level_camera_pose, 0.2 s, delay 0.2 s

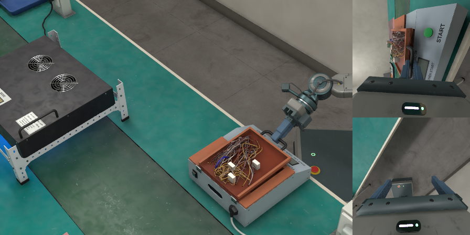R -25 1070 1928, 0 100 0, 11 0 99, 110. L 229 1273 1200, -69 48 -55, 38 88 30, 9. Camera 1394, -4 70 72, 100 6 0
R494767732500600500511500599110 L557818550431548445538588530009

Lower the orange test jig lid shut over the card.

L557820550431547445536588530007
